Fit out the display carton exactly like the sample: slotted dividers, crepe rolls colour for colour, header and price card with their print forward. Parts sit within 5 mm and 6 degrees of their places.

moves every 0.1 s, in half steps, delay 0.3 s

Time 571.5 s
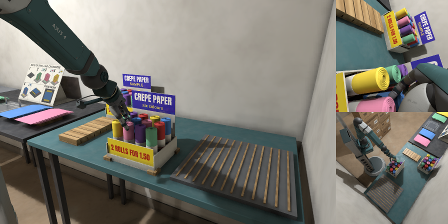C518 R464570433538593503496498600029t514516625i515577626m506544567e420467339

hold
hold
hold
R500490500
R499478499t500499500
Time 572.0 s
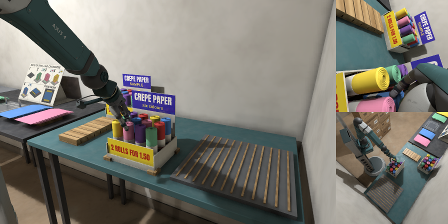C518 R464570433538593503496498600032t515515625i515579626m506543574e420467339

R499466499
R497462497
R498464496
R498468493t500497500i500503500
R498472490500504503500
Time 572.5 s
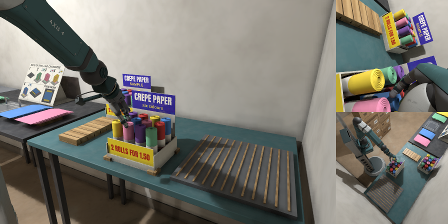C518 R464566433538593503496498600032t515514625i515579626m506543574e419467336

R498474485502508507500t500495500i500505500
R498476476505514510500t500496500i500504500
R496478469505518513500t500494500i500506500
R496480463505520515500t500494500i500506500
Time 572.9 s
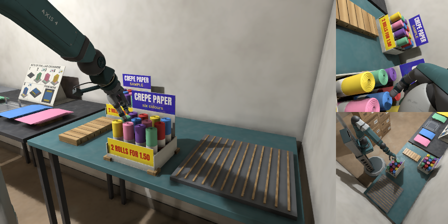C518 R463559432537593503497498600035t515512625i515581626m506543574e417465332

R496478461506524517500t500493500i500507500
R496478458506524517500t500493500i500507500
R496478458505524518500t500492500i500507500
R497478459505526518500t500492500i500507500
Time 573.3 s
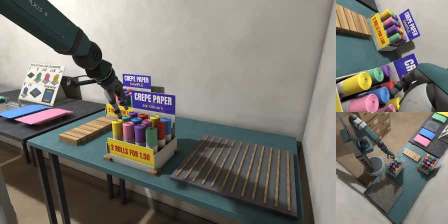C518 R462554426529596502509495599044t515507625i515588626m506543574e414464325

R496478461506526517500t500492499i500507499
R496480461506524517500t501494499i501505499
R497480462505522515500t501494499i501505499
R499484469505520513500
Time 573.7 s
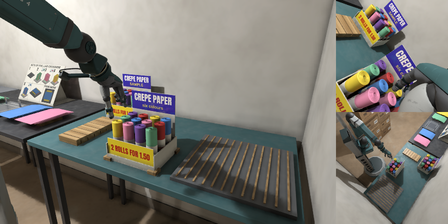C518 R460550417517599502528493596058t515497625i515597626m506543574e410463316

R499488475505516510500t500497499i500503499
R499492480502512507500
R501494487500508506500
R501496493
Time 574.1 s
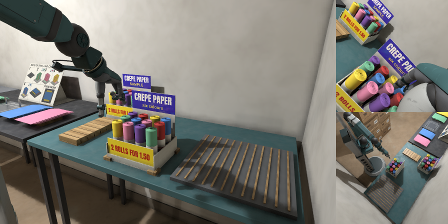C518 R459546410507600505544492589069t515489624i516603625m506543574e406463308

R501498499
R500500500500500500500
hold
hold
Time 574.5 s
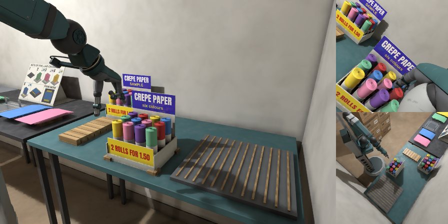C518 R459544407503600506550493586071t515488623i515605624m506543574e404463305

hold
hold
hold
hold
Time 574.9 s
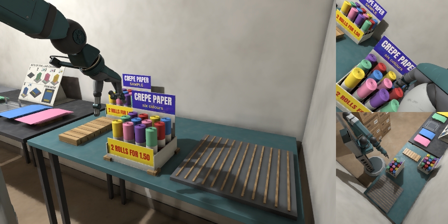C518 R458544407503600506550493586071t515488623i515605624m506543574e404463305

hold
hold
hold
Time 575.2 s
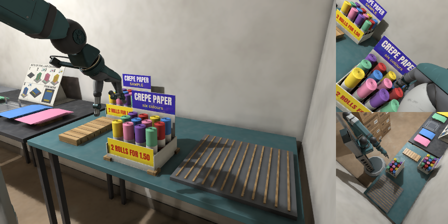C518 R459544407503600506550493586071t515488623i515605624m506543574e404463305

hold
hold
hold
hold
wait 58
done
